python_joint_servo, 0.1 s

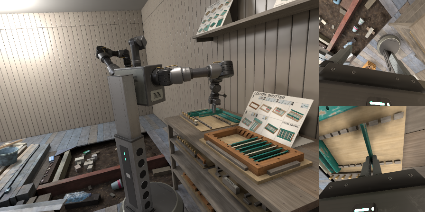R joints 94 53 -111 103 -63 0 -9, 512 -354 115, 8 15 -99, -52 -84 -17, 7. L joints 2 129 7 123 -73 37 130, 336 493 397, 0 0 -100, 0 -100 0, 110. Torso joints 815. Base. Camera -821 -1054 560, 69 69 -24, 68 -72 -11
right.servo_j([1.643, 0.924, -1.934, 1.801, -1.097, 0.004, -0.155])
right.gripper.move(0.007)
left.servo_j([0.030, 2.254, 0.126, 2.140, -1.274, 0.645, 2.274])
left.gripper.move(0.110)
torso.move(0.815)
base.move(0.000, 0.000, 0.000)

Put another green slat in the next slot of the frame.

right.servo_j([1.637, 1.129, -1.931, 1.889, -1.053, 0.010, -0.290])
right.gripper.move(0.000)
left.servo_j([0.030, 2.254, 0.125, 2.140, -1.274, 0.644, 2.273])
